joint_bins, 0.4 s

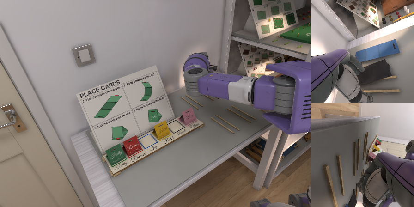R joints 96 49 -102 117 46 -8 -55, 462 15 870, 75 43 -50, -52 85 -4, 0, tips 22 44 80, 18 46 124, 6 44 74, -10 40 66. L joints 103 45 -82 71 90 -52 -17, 638 227 883, -5 4 -100, -78 63 6, 59, tips 15 -10 124, 21 -84 125, 4 -84 126, -12 -85 121. Torso joints 412. Base. Camera -381 595 1531, 81 -4 -58, -11 -99 -9

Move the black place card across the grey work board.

128 128 128 128 128 128 128 0 128 128 128 128 128 128 128 128 128 128 128 128 122 78 141 46 154 112 44 156 128 128 128 128 128 128 128 128 128 128 128 128 128 128 128 128
